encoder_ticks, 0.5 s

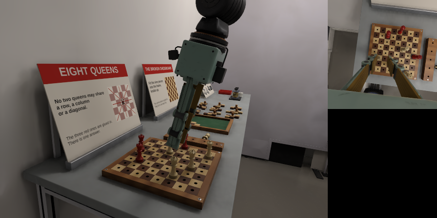R joints 7 47 103 13 17 -19, 881 -80 983, 23 4 -97, -1 -100 -4, 40. Torso joints 266. Camera 716 395 1181, 39 -89 -24, -91 -41 4
2127,2588,3222,2201,2240,1835,40,266

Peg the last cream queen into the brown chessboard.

2203,2585,3220,2473,2278,1374,40,266
